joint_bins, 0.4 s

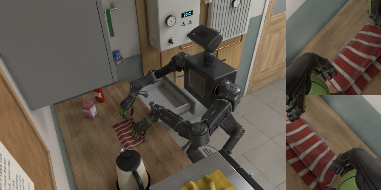R joints 34 40 -31 116 37 -79 26, 504 -185 963, 9 3 -100, 95 29 10, 33, tips 15 22 125, 21 71 125, 4 71 126, -13 71 122, -28 73 110. L joints 86 26 -99 107 40 -67 79, 512 8 963, 10 -2 -99, -96 27 -10, 34, tips 15 -22 125, 21 -71 125, 4 -71 126, -12 -71 122, -27 -73 109. Torso joints 465. Base. Camera 802 875 2002, -29 -73 -62, -90 43 -9

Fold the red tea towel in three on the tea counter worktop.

117 125 123 122 115 140 130 88 128 128 128 128 128 128 128 128 128 128 128 128 128 128 128 116 124 124 120 116 132 132 90 128 128 128 128 128 128 128 128 128 128 128 128 128 128 128 128 128 128 128
